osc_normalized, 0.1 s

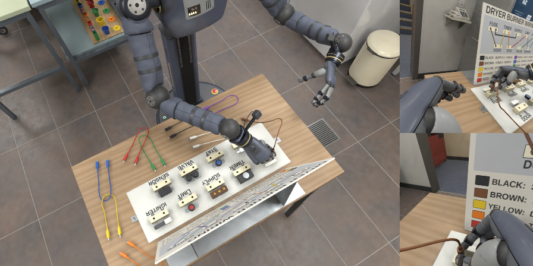R 649 -3 55, 0 61 -79, 100 0 0, 1, tips 15 35 124, 16 57 126, 6 44 68, -10 41 60, -21 41 54. L 539 236 140, -15 -79 -59, -96 25 -9, 96, tips 15 12 123, 21 -106 124, 4 -106 125, -13 -107 122, -28 -104 102. Camera 941 -442 1131, -42 20 -89, 51 86 -4

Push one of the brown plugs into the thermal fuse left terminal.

[0.002, -0.001, -0.009, 0.000, 0.000, 0.000, 0.99, 0.000, 0.000, 0.000, 0.000, 0.000, 0.000, 0.000, 0.000, 0.000, 0.000, 0.000, 0.000, 0.000, 0.000, 0.000, 0.000, 0.000, 0.000, 0.000, 0.000, 0.000, -1.00, 0.000, 0.000, 0.000, 0.000, 0.000, 0.000, 0.000, 0.000, 0.000, 0.000, 0.000, 0.000, 0.000, 0.000, 0.000]
